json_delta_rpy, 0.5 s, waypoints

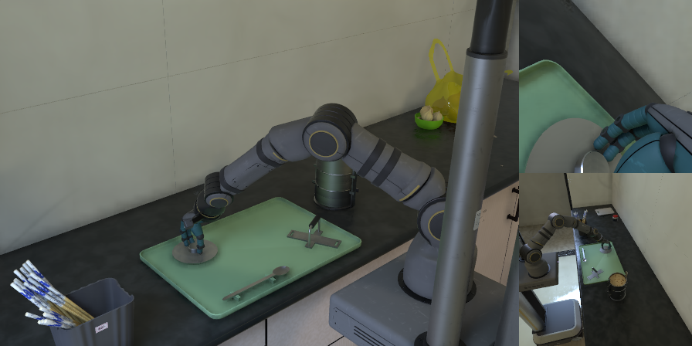R 592 215 27, -1 0 -100, 100 -7 -1, 35, tips 12 14 105, 20 63 106, 5 61 105. Base. Camera -483 913 819, 69 -58 -43, -65 -76 -1

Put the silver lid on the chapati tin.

{"arm": {"position": {"x": -0.5, "y": -0.1, "z": -2.5}, "rotation": {"roll": 0.1, "pitch": 0.5, "yaw": 0.0}, "grip": 0.32, "thumb": {"thumb_x": 0.0, "thumb_y": -0.3, "thumb_z": 0.1}, "index": {"index_x": -0.9, "index_y": -11.1, "index_z": -0.1}, "middle": {"middle_x": 0.0, "middle_y": -9.0, "middle_z": 0.0}}, "base": {"forward": 0.0, "left": -0.1, "turn_left": 0.0}}
